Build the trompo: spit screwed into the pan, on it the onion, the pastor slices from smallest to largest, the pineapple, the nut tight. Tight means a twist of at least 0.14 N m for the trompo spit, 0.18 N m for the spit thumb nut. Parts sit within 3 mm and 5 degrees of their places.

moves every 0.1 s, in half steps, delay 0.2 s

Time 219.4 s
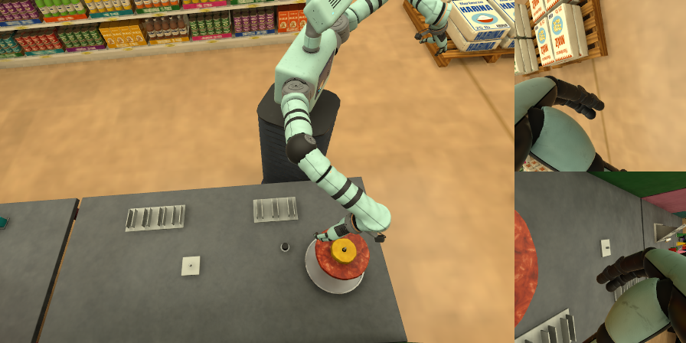C559 R542733329491589544408510462078t512490603i518580605m503581605e518667369 L674703525499580560420464547075t513504604i520417606m505417605e635662581

R429548517488578508500t500502500i500498500m500499500
R431554516489576512500t500509501i500491500m500494500
R435560516492576513500t500504500i500498500m500497500
R440566515493576515500
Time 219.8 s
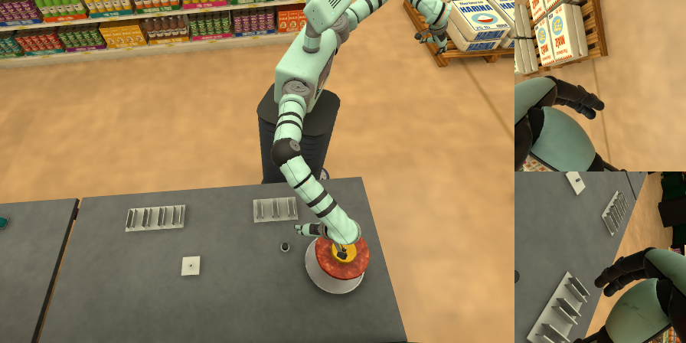C559 R526743333510593534402504520062t513501605i518575605m504575605e507671369 L674703525499580560420464547075t513504604i520417606m505417605e635662581

R443574513494576516500i499500500m500499500
R446582510494576516500i500501500m500501500
R454592510493574517500
R464598511490568517500m500501500
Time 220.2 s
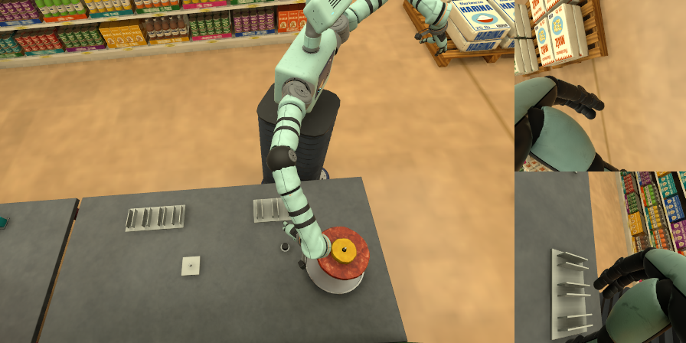C559 R514760335515596521430495571054t513505605i518572605m504572605e504679368 L674703525499580560420464547075t513504604i520417606m505417605e635662581

R480598509485556520500
R493592507483544521500
R503568508485526517500
R506540505488512511500
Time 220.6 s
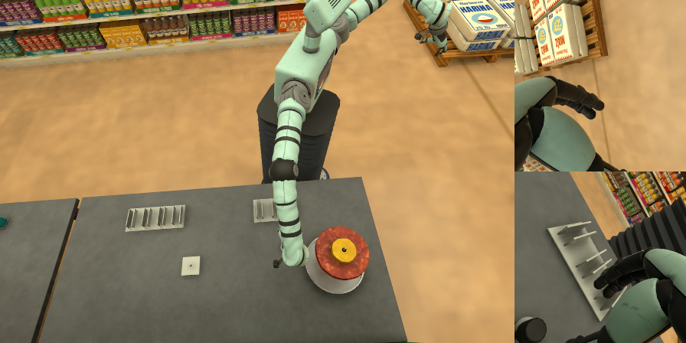C559 R507783336507599507472495596055t513505605i518573605m504573605e505693367 L674703525499580560420464547075t513504604i520417606m505417605e635662581

R505516504493504505500
hold
hold
hold
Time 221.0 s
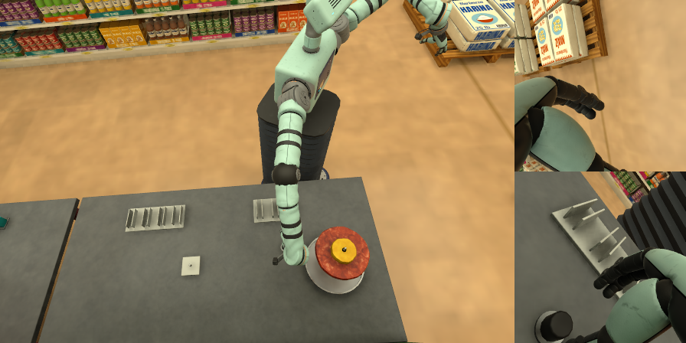C559 R507792336500600501481499598055t513505605i518573605m504573605e507700367 L675703525499580560420464547075t513504604i520417606m505417605e635662581

hold
Rt500499500i500502500m500501500
Rt500494501i501506501m500505501
Rt500488500i501513500m501511501
Rt500487499i502513499m502514500
Rt500491498m502511499
Ri501503499
